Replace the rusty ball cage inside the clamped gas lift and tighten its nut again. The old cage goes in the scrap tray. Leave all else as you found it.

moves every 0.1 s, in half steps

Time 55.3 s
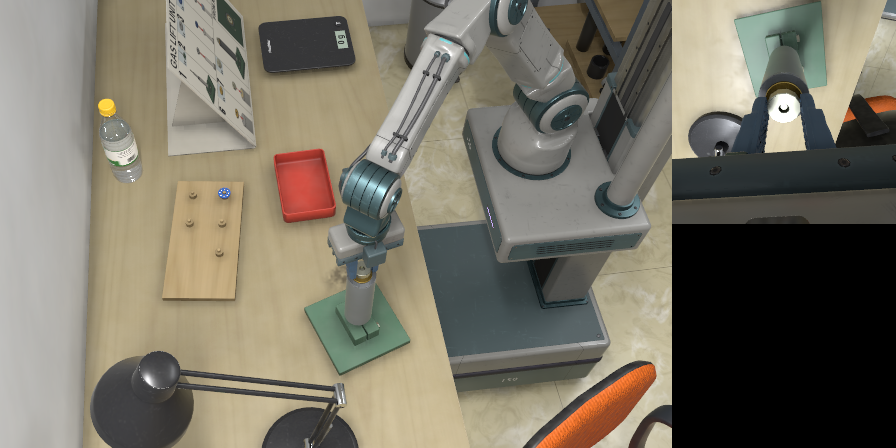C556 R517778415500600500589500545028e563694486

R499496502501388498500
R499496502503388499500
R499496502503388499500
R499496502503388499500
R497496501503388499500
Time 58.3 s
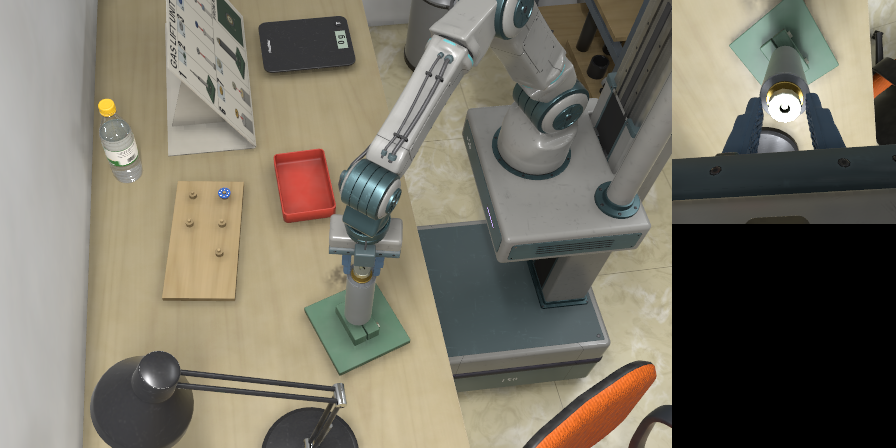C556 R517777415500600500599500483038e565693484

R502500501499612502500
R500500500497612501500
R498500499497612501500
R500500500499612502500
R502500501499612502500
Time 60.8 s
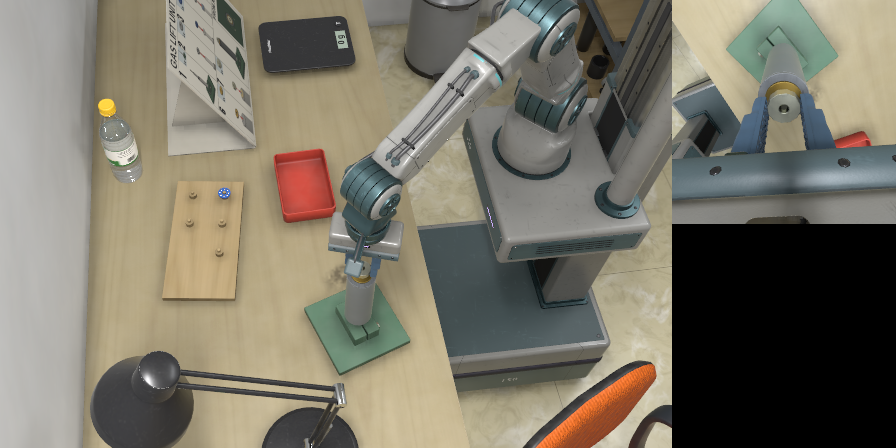C556 R517778415500600500400500509028e579692472

R500498500501392498500
R500498500501388498500
R500498500501388498500
R500498500501388498500
R500498500501388498500
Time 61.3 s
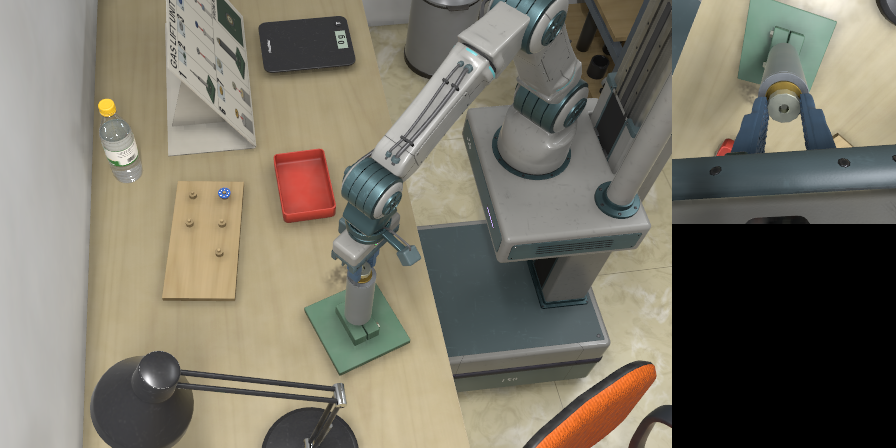C556 R517778415499600499441499420028e575692476

R500498500503388497500
R499498502503388497500e478502516
R499498502503388499500
R499498502503388499500
R499498502503386499500
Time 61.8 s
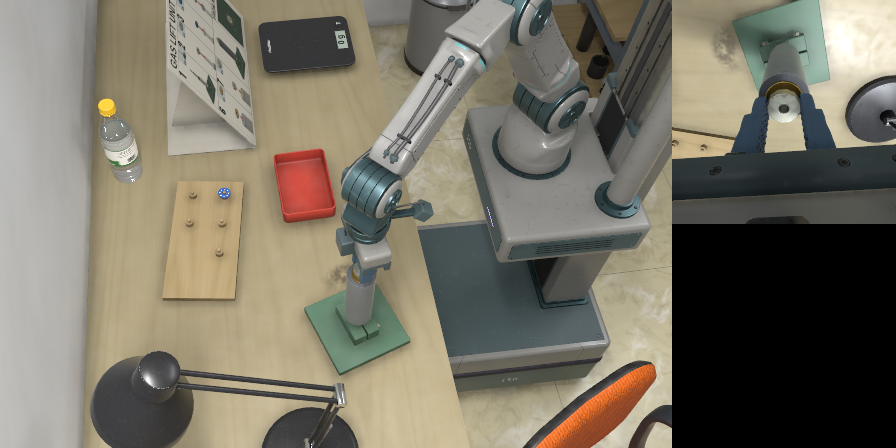C556 R517778415500600499538500407028e571692480

R499498502503386499500
R499498502503388499500
R499496502503388499500
R499496502503388499500
R499496502503388499500
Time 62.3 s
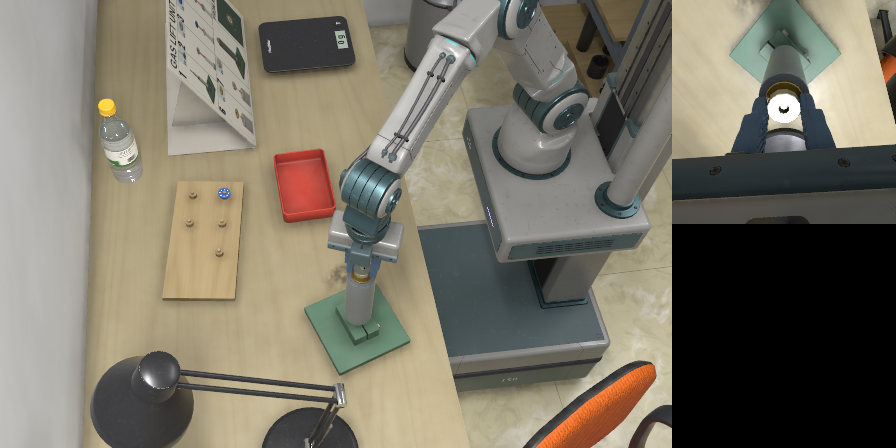C556 R517778415500600500599500485028e566693484

R499496502502388501500
R499496502500388500500
R499496502501388498500e475510519
R499496502503388499500
R499496502503388499500
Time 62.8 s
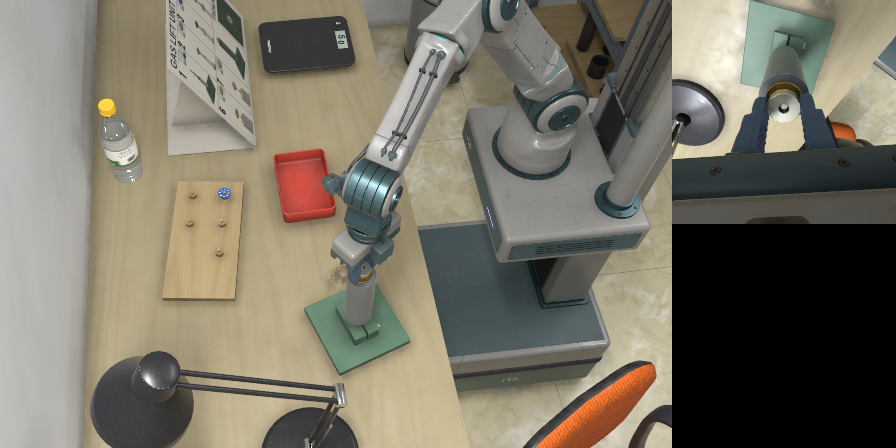C556 R517777415500600500564500577028e561695488

R499496502503388499500
R500496500503388499500
R500496500503386499500
R500496500503386499500
R498496499503388499500
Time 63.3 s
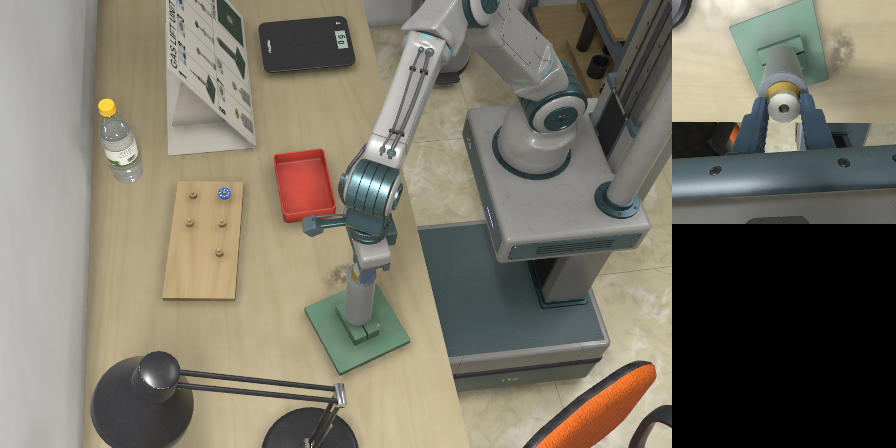C556 R517777415500600500467500594028e554698493

R498496499503396499500e467522517
R498496499501434498500
R498496499500474500500
hold
hold
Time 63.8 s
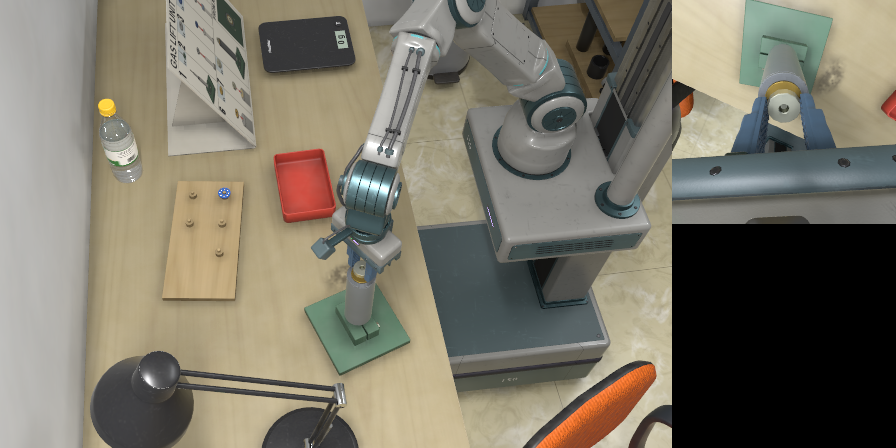C556 R517777415500600500432500574028e549701495

R498496499500502500514
R498496499500502500510
R500496500
hold
R502500501500508500500
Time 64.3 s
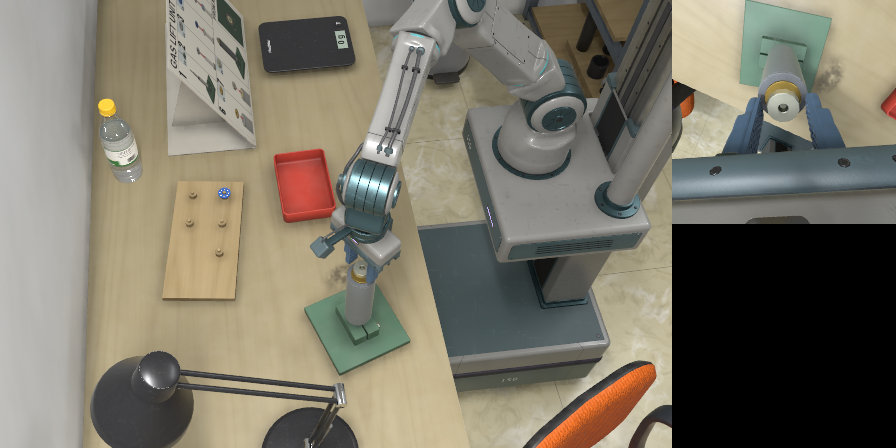C556 R517777415500600500433500574038e550701495

R500500500499546502500
R500500500499586502500
R502500501499608502500
R500500500499612502500
R499500502497612501500
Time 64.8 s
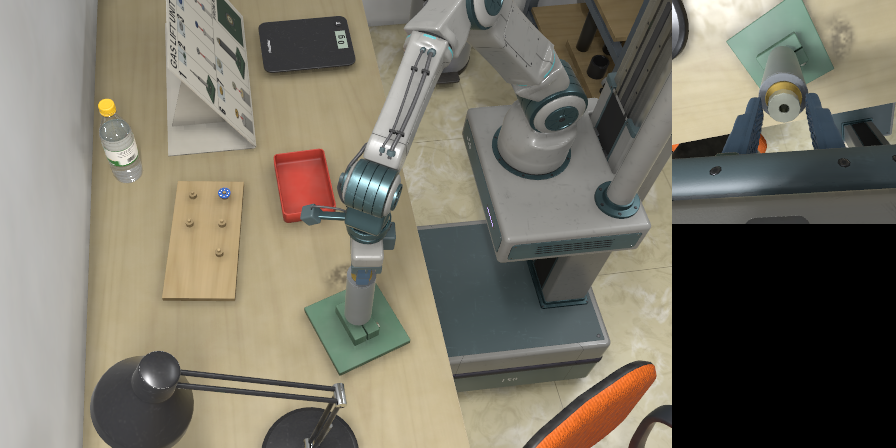C556 R517777415500600500510500600038e555698492

R500500500497612501500
R501500503499612502500
R502500501500612500500
R500500500499612502500
R500500500499612502500
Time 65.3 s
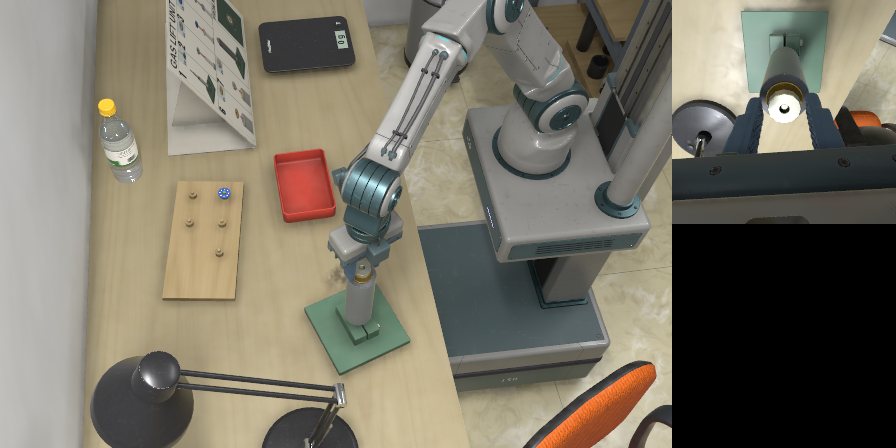C556 R517777415500600500590500543038e562694487

R500500500497612501500
R500500500497612501500
R500500500499612502500
R500500500500612500500
R500500500500612500500
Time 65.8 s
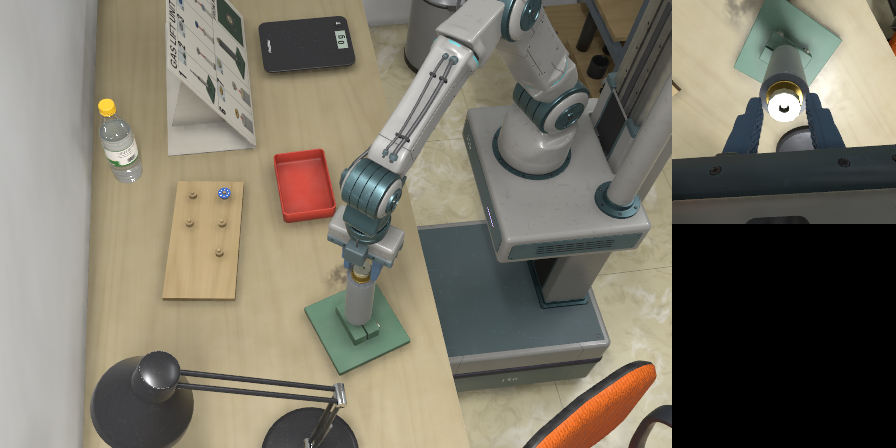C556 R517777415500600500584500445038e567693483

R499500502499612502500
R502500501499612502500
R502500501497612501500
R500500500499612502500
R500500500499612502500
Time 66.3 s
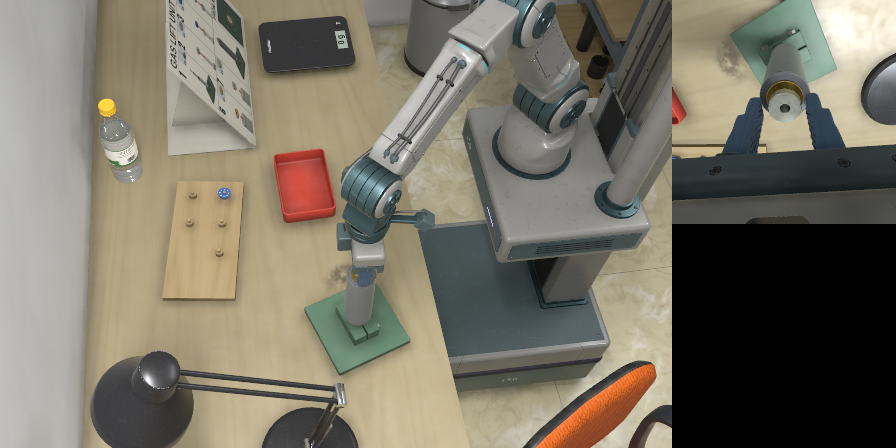C556 R517777415500600500496500400038e572692479

R500500500499612502500
R499500502499614502500
R500500500499614502500
R500500500497612501500
R500500500497612501500
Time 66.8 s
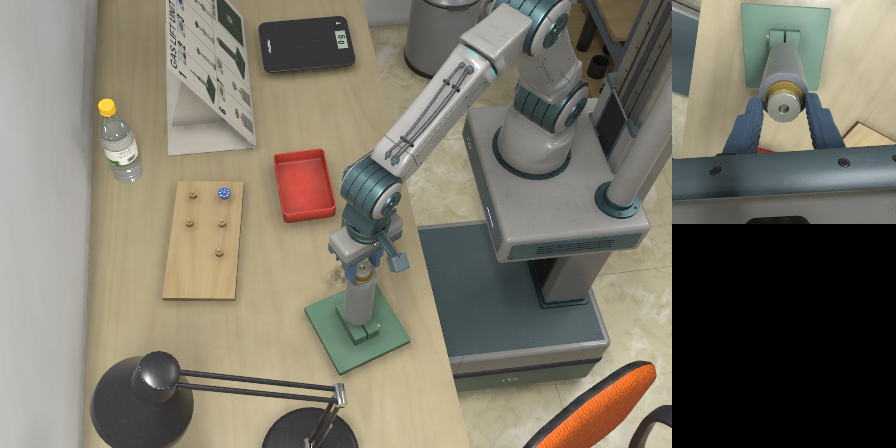C556 R517777415500600500412500452038e576692475

R499500502499612502500
R500502500500612500500
R500500500500604500500
R500500500499566502500
R502500501499526502500
